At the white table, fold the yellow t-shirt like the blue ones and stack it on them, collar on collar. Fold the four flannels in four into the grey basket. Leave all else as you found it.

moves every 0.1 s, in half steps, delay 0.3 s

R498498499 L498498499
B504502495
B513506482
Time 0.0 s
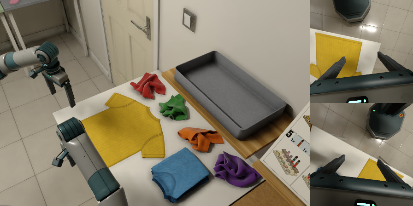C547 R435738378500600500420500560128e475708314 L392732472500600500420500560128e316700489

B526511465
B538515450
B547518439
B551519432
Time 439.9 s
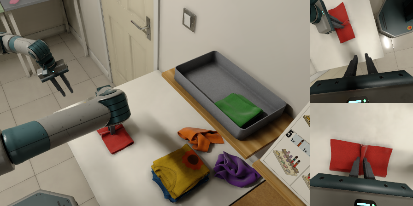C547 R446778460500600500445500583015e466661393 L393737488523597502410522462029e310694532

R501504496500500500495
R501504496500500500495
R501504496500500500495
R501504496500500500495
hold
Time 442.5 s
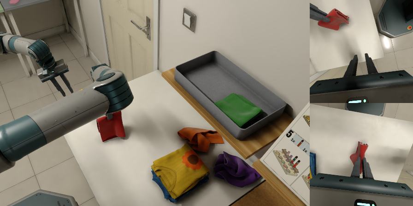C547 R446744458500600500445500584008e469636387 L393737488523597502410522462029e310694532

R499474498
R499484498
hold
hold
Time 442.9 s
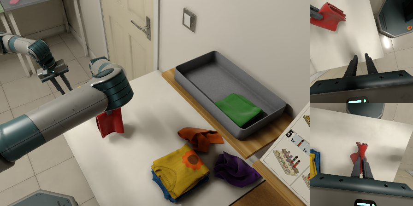C547 R446737458500600500445500584008e469631385 L393737488523597502410522462029e311694532

hold
hold
hold
hold
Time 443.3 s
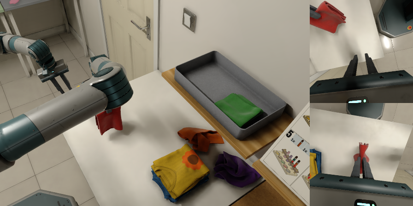C547 R446736458500600500445501584008e469631385 L393737488523597502410522462029e311694532

hold
R499494496e501498502 L499494498e500494500
R499484496e501488502 L499484498e500484500
R499468496e501474502 L499468498e500470500
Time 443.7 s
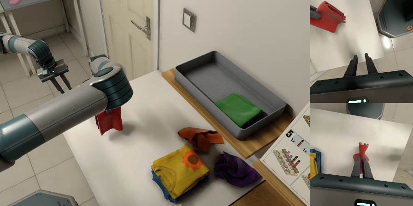C547 R446736458500600500445501584008e469631385 L393737488523597502410522462029e311694532

R499452496e501460502 L499452496e502458499
R499438496e500448500 L499438496e504446501
R499432498e500444500 L499432496e504442501
R499434498e500444500 L499434496e504442501
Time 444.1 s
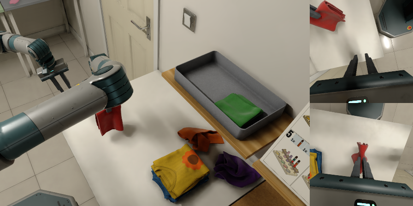C547 R446733458500600500445501584008e469627385 L393734488523597502410522462029e310690532

R499438498e501448502 L499438498e502444499
R499442498e501448502 L499442498e502444499
R499444496e501448502 L499442498e500444500
R499442496e501448502 L499440496e502444499
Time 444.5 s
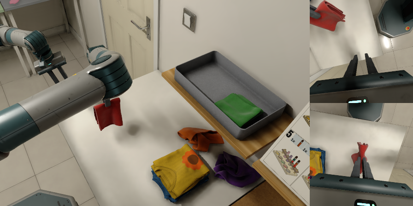C547 R446721458500600500445501584008e469617385 L393722488523597502410522462029e311681532

R499440496e501448502 L499440496e502444499
R499438498e501448502 L499440496e502444499
R499442496e501448502 L501442496e502444499
R499442496e499446502 L501442498e500442500
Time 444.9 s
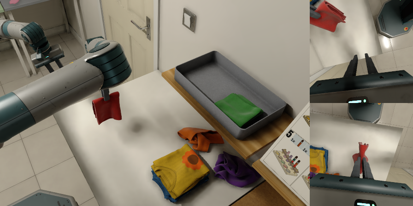C547 R446712458500600500445501584008e469607385 L393713488523597502410522462029e311671532

R499440496e499446502 L499440498e502442499
R499442498e499448502 L499442498e500444500
R499452498e499456504 L499452496e498450499
R499466496e499468504 L499466496e497460497
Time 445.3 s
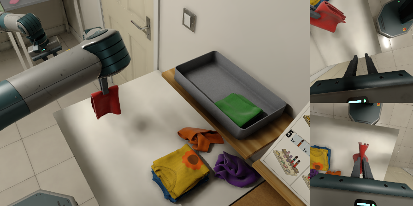C547 R446702458500600500445501584008e469598385 L393703488523597502410522462029e311661532

hold
hold
hold
R499496498
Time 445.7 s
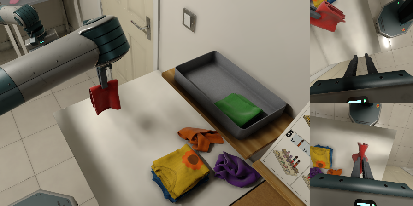C547 R446696458500600500445501584008e469591385 L393697488523597502410523462029e310654532

hold
hold
hold
B502499500
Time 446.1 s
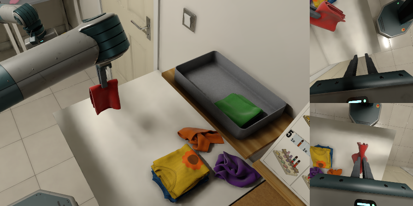C547 R446696458500600500445501584008e469591385 L393697488523597502410522462029e310654532

B510494500
B522486500
B534479500
B542474500
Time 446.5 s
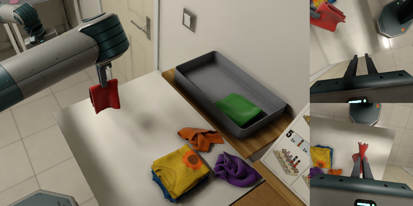C547 R447696458500600500445501584008e471591385 L393697488523597502410523462029e312654532

B545471500
B545471500
B540475501
B531481501
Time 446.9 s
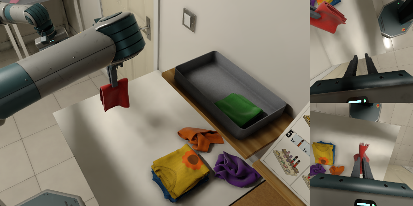C547 R468696459500600499445500584008e490591385 L414697488523597502410522462029e331654532

B519488500
hold
hold
hold
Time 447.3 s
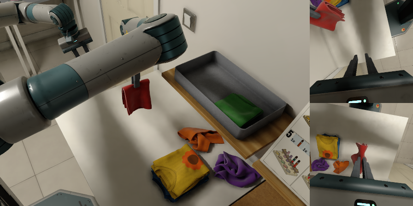C547 R482696459500600500445500584008e505590386 L429697488523597503410522462029e346654533

hold
hold
hold
hold
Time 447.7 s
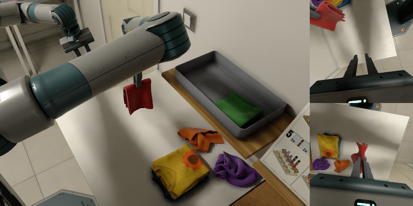C547 R481695459501600500445501584008e505591386 L428697488524597502410523462029e346654533

hold
hold
hold
hold
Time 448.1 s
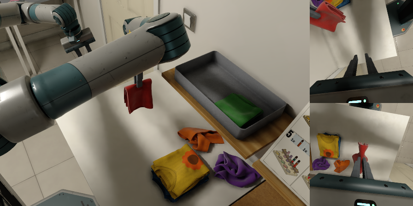C547 R483696459500600500445500584008e505591386 L430697488523597502410522462029e346654532

hold
hold
R499496496
R497480490500502500500
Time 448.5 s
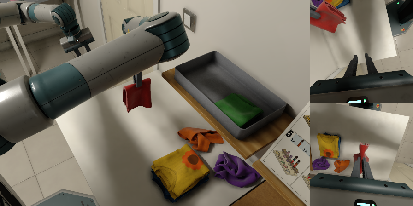C547 R482696459500600500445501584008e505591386 L429697488523597502410522462029e346654532

R494462487502504499500
R495448481502506499500
R496442478502506499500
R500436477500508500500
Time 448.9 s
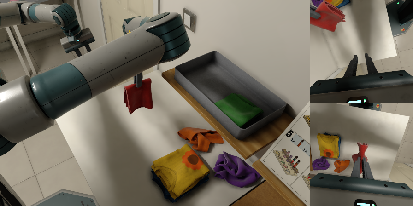C547 R482695459500600499446501584008e505589385 L429697488523597502410522462029e346654532

R500434477500508500500
R502430477499510498500
R501430475499510498500e497452474
R503426474499510498500e497452472
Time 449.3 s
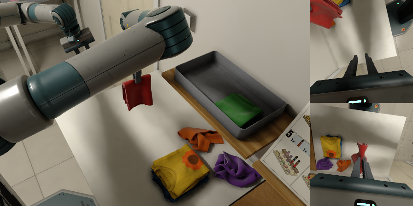C547 R482685456501600500449500586008e506582381 L429697488523597502410522462029e346654532

R505424474500510500500e497452468
R509422473502510499500
R512420474502512499500
R513420472502512499500
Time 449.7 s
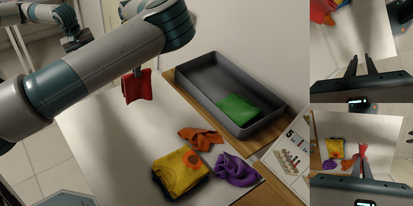C547 R483672452502600500454501589008e506574375 L429697488523597502410522462029e346654532

R515420471499512498500
R517418471501516498500
R524416473501518496500e488452462
R537410476500524494500e484450463
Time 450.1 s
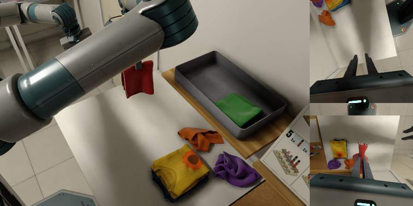C547 R485659448503600501460500592008e505566368 L429697488523597502410522462029e346654532

R553406482502526493500e483452467
R569404488502530491500
R583408494502530491500
R590418496501532489500
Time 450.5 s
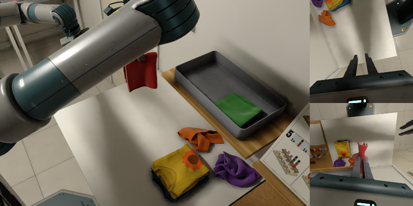C547 R490645444506600501472500596008e503558361 L429697488523597502410522462029e346654533

R591432500501532489500
R583454500506532490500
R573474501510530489500e498494492
R564488499516528490500e502496483
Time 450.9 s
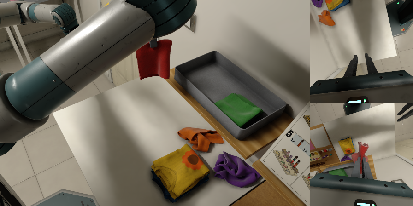C547 R505631444511599501489500599007e501553358 L429697488523597502410522462029e346654532

R560496498520528488500
R558500499522526488500
R556502499522526488500
R554504500522526490500
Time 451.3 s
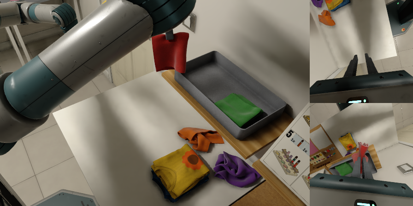C547 R515628445516599504504495600007e501552356 L429697488523597502410522462029e346654532

R550504501522526490500
R548504502522526490500
R548506502522526490500
R546506502522526490500
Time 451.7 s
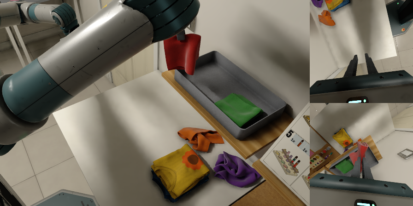C547 R525628445523596513518483597007e502553351 L429697488523597502410522462029e346654533

R545506505522526490500
R543506505522526490500
R541508506522524490500
R539508506522524490500e503504497
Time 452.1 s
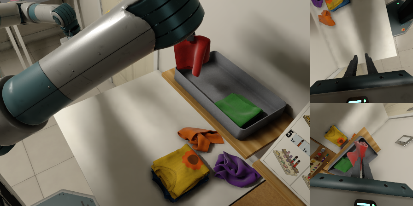C547 R533630446531593520531470590007e504554348 L429697488523597502410522462029e346654533

R538508509522522490500e502504501
R538508510523522492500
R536510511523520492500
R536512509523518492500
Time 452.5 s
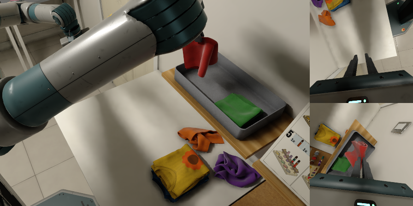C547 R540632447539588526541458581007e504554346 L429697488523597502410522462029e346654533

R534514510523518492500
R532514510523516492500
R531516508521516494500
R529516509521516494500e519534501
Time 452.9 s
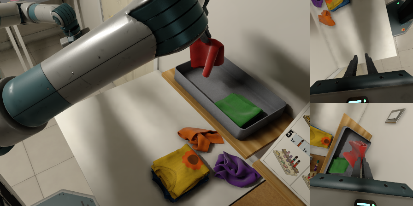C547 R546633450547582532547446570007e505556346 L429697488523597502410522462029e346654533

R527516509521516494500e525546500
R525518510519516493500e525548501
R525516508519514493500e520542505
R523516508517512493500
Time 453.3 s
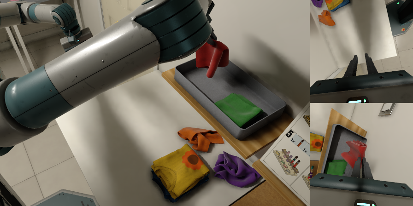C547 R552637452553576537552436557007e508560345 L429697488523597502410522462029e346654533

R520516507517512495500
R519516507515512496500
R519514507515512496500
R518514506515510494500
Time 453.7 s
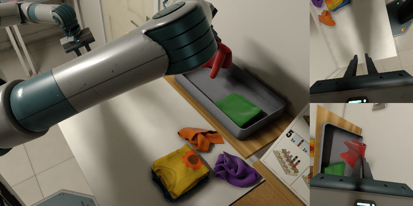C547 R556640453558571540553430548007e511566345 L429697488523597502410522462029e346654533

R516512506513510494500
hold
R504502501506504498500
hold
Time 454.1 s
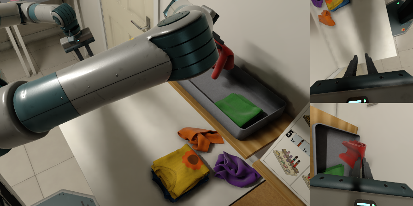C547 R560643455563566542554425537007e512570346 L429697488523597502410522462029e346654533

hold
hold
hold
hold
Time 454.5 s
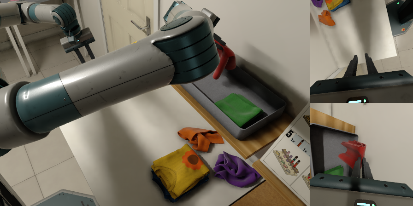C547 R560643456564564542554424535007e513572347 L429697488523597502410522462029e346654533

hold
hold
hold
hold
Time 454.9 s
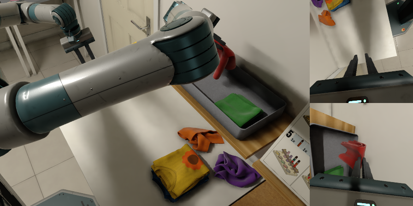C547 R560643456564564542554424535007e513572347 L429697488523597502410522462029e346654533

R504498501
R512498505501502498500
R519500509
R522502513503500497500
R525504514503500497500
R525506516503500495500
R525506516e501514527
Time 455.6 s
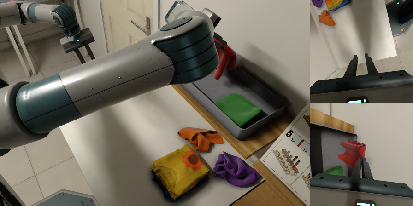C547 R563644457565564542554423535007e513573348 L429697488523597502410522462029e346654533

R525510516503500495500e501516529
R527514516
R527522516503500497500
R524528512503502497500
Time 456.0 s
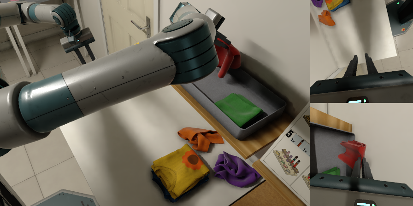C547 R568645460566562542552422534007e513575351 L429697488523597502410522462029e346654533

R517532508
R499532498
R484526486499500502500
R469520477497500505500
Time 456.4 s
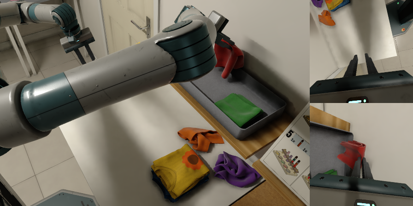C547 R572649463567561543551421533007e514579355 L429697488523597502410522462029e346654532

R462512473496500507500
R459508472496500507500
R459506472496500507500
R462508473494500510500e497486495
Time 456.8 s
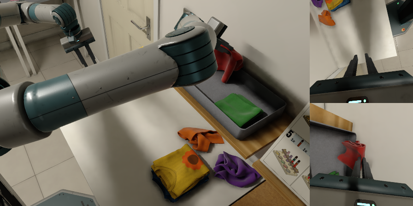C547 R568654461566563542553422534007e515580353 L429697488523597502410522462029e346654532

R466508474494500510500
R467510476492500510500
R469514477493500512500
R471516479493500512500
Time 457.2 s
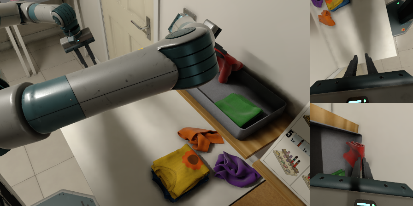C547 R563655457563567540556425536007e514578351 L429697488523597502410522462029e346654532

R474516482494500510500
R477516483494500510500
R480514487494500508500
R487510489
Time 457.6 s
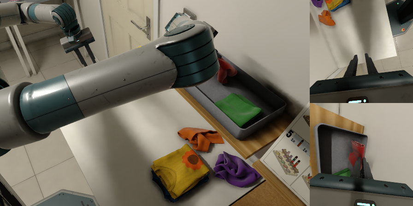C547 R558658454558572537561431539007e514577349 L429697488523597502410522462029e346654533

hold
hold
R497498497
hold
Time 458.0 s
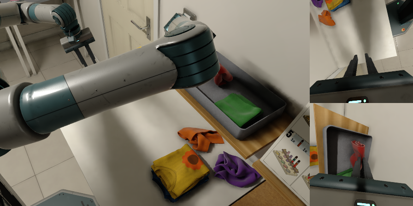C547 R555660452556575536563434541007e514577349 L429697488523597502410522462029e346654533

R497498497501500502500
hold
hold
hold
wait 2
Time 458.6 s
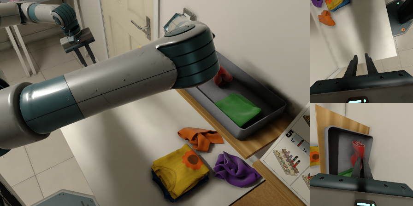C547 R555660452555575536563434541007e514577349 L429697488523597502410522462029e346654533

R498498499
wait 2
R492502494499500502500
R487506489497500505500
R480512487496500507500
R477518483494500508500
R474524482492500510500
R474528482491500513500
